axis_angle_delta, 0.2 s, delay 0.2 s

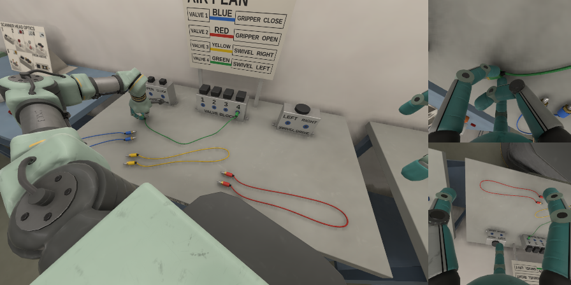R 363 -121 385, 0 0 -100, 0 100 0, 142, tips 0 -82 147, 71 41 147, -71 41 147. L 370 699 16, 5 34 -94, -12 -93 -34, 19, tips 0 -28 101, 12 -1 143, -12 -2 144. Base. Head 36 49. Camera 87 49 536, 52 39 -76, 59 -80 0

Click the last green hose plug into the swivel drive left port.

right position: 0.0 0.0 0.0
left position: -0.4 -2.9 0.7; rotation: -0.86 -0.12 0.50 0.1; gripper: 0.4; thumb: 0.0 0.0 0.0; index: -1.7 0.2 -0.9; middle: 1.7 0.3 -0.9
